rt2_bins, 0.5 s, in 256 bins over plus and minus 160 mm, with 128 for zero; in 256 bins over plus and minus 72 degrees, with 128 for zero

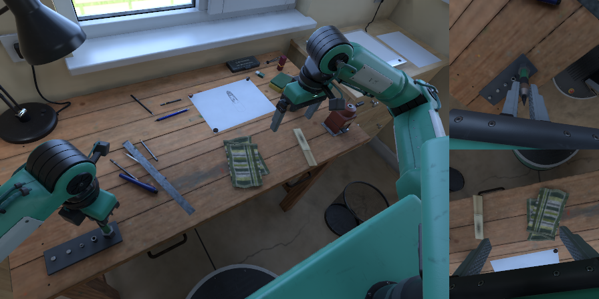R 440 -238 229, 0 0 -100, 0 100 0, 110. L 435 279 126, 0 0 -100, -77 -64 0, 16. Base. Camera 158 205 699, 46 -39 -80, -48 -87 14

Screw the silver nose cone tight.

0 128 128 128 128 128 128 0 128 128 128 128 128 138 184 128 128 128
